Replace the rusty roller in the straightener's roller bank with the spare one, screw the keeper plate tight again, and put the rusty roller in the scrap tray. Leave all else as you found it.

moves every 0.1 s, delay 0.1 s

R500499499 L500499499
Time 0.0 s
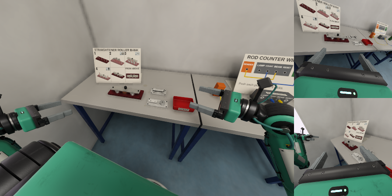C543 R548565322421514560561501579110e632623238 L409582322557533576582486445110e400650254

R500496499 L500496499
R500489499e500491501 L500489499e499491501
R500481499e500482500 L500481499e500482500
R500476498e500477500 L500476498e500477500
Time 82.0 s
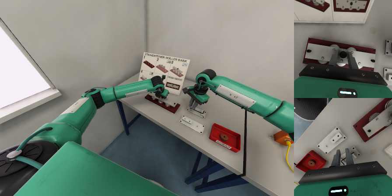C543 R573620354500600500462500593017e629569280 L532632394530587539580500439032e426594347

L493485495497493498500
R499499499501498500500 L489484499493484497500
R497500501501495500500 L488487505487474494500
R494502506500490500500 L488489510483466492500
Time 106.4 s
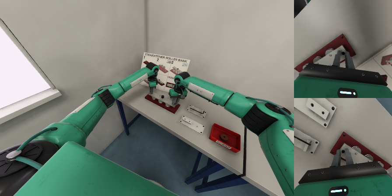C543 R553634376500600500401500489016e603572297 L510634408500600500486500599016e439595348

R500499499500511500484e497506500 L500499499500511500484
R500499499500524500500 L500499499500524500500
R500499499500540500500 L500499498500540500500
R501499499500552500500 L500499498500552501500
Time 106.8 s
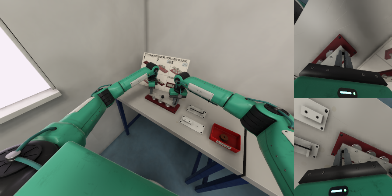C543 R553634376500600500402500522009e603573297 L510634408501600500520500598008e438593349

R501499499500557500500 L500499498500558501500
R501499499500558500500 L500499498500559500500
R500499499500559500500 L500499498500558500500
R500499499500559500500 L500499498500558501500
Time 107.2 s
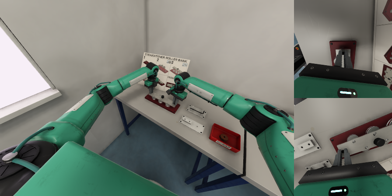C543 R553634376500600500463500593009e603574297 L510634408500600500592500539008e436589350

R500499499500558500500 L500499498500559501500
R500499499500559500500 L500499498500559501500
R500499500500559500500 L500499498499559500500
R500499500500559500500 L500500498499559501500
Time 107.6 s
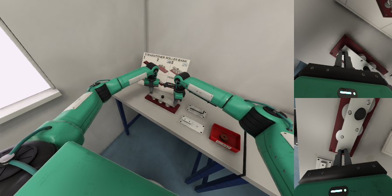C543 R553635376500600499548501588009e603576297 L510634408500600500589500454008e435585351

R500498500501558500500 L501500498500558501500
R500498500501558500500 L501500498500558500500e502497501
R500498500501559500500 L501500498499559500500
R501498501501559500500e496509500 L500500498499559501500
